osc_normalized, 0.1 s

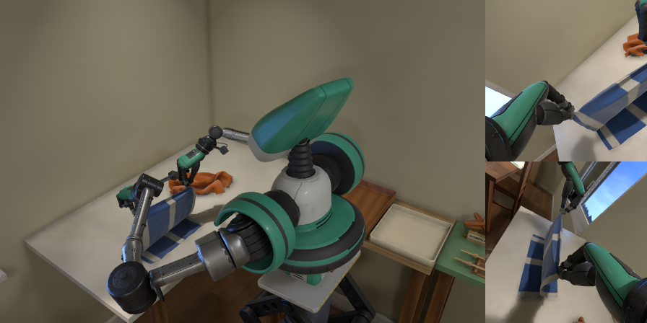R 544 -77 180, 6 15 -99, 34 93 16, 0, tips 14 42 125, 25 52 126, 5 47 126, -10 43 56, -22 42 51. L 542 167 208, 17 -3 -98, -98 13 -17, 0, tips 15 -39 126, 24 -50 126, 8 -49 127, -10 -43 56, -22 -42 51. Base. Camera -424 848 1072, 52 -68 -51, -79 -61 0

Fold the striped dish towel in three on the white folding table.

[-0.030, -0.002, -0.039, 0.000, 0.000, 0.000, 1.00, 0.000, 0.000, 0.000, 0.000, 0.000, 0.000, 0.000, 0.000, 0.000, 0.000, 0.000, 0.000, 0.000, 0.000, 0.000, -0.032, 0.002, -0.039, 0.000, 0.000, 0.000, 1.00, 0.000, 0.000, 0.000, 0.000, 0.000, 0.000, 0.000, 0.000, 0.000, 0.000, 0.000, 0.000, 0.000, 0.000, 0.000, 0.000, 0.000, 0.000]
